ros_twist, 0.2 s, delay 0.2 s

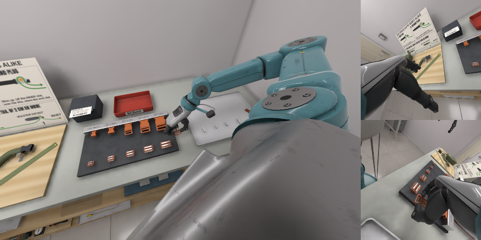R 324 -277 51, -6 1 -100, 48 88 -2, 12, tips 18 28 107, 18 64 108, 6 44 63. L 462 226 227, 0 0 -100, -100 0 0, 96, tips 15 12 123, 21 -106 124, 4 -106 125. Base. Head -49 52. Camera 111 -57 526, 41 -47 -78, -75 -66 0

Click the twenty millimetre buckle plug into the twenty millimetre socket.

right_twist: {linear: {x: 0.094, y: 0.123, z: 0.001}, angular: {x: 0.00, y: 0.05, z: -0.05}}
right_gripper: {position: 0.000}
right_thumb: {thumb_x: 0.000, thumb_y: 0.000, thumb_z: 0.000}
right_index: {index_x: 0.000, index_y: 0.000, index_z: 0.000}
right_middle: {middle_x: 0.000, middle_y: 0.000, middle_z: 0.000}
left_twist: {linear: {x: 0.000, y: 0.000, z: 0.000}, angular: {x: 0.00, y: 0.00, z: 0.00}}
left_gripper: {position: 0.096}
left_thumb: {thumb_x: 0.000, thumb_y: 0.000, thumb_z: 0.000}
left_index: {index_x: 0.000, index_y: 0.000, index_z: 0.000}
left_middle: {middle_x: 0.000, middle_y: 0.000, middle_z: 0.000}
cmd_vel: {linear: {x: 0.000, y: 0.000}, angular: {z: 0.00}}
head: {pan: 0.00, tilt: 0.00}
